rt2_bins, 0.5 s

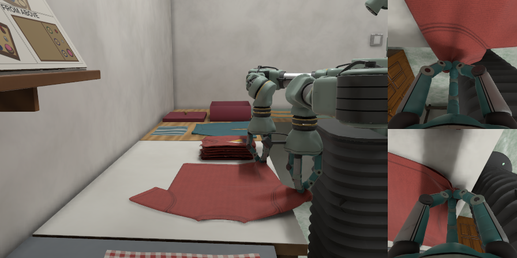R 397 -99 40, 0 0 -100, -97 26 0, 2, tips 0 -8 147, 7 5 147, -9 4 146. L 330 201 55, 0 0 -100, 50 -87 0, 0, tips 0 8 146, 7 -6 147, -6 0 144. Base. Camera 534 1020 368, 8 -98 -20, -100 -8 -2

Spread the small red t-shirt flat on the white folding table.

0 127 128 129 128 128 128 213 128 128 128 128 128 128 128 128 128 130 128 129 128 128 128 214 128 128 128 128 128 128 128 128 128 128 128 128
